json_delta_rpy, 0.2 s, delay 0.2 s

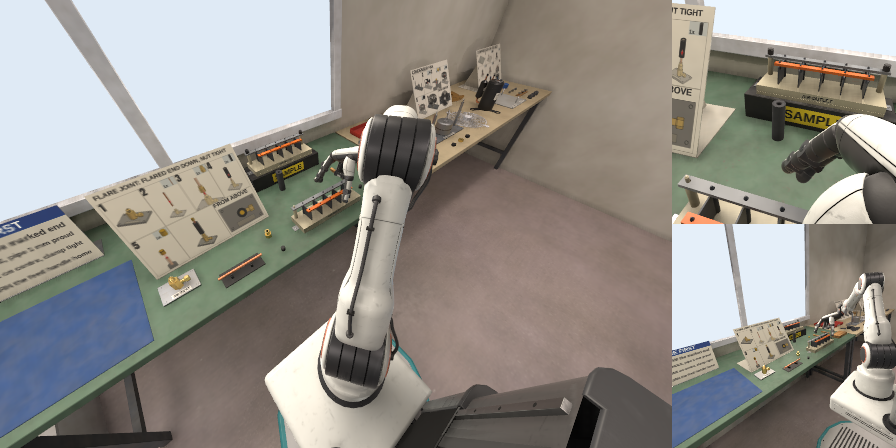R 520 -325 126, 0 51 -86, 100 -2 -1, 136, tips 22 -14 175, 32 145 178, 8 146 178, -14 57 94, -30 56 85. Base. Head -41 48. Camera 0 103 669, 50 -44 -74, -66 -76 0

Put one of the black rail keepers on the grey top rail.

{"arm": {"position": {"x": 0.6, "y": -2.8, "z": 1.3}, "rotation": {"roll": -0.5, "pitch": -0.2, "yaw": 0.0}, "thumb": {"thumb_x": -0.2, "thumb_y": 5.5, "thumb_z": 0.3}, "index": {"index_x": 0.4, "index_y": -3.5, "index_z": 0.8}, "middle": {"middle_x": 0.0, "middle_y": -2.0, "middle_z": -0.2}}}
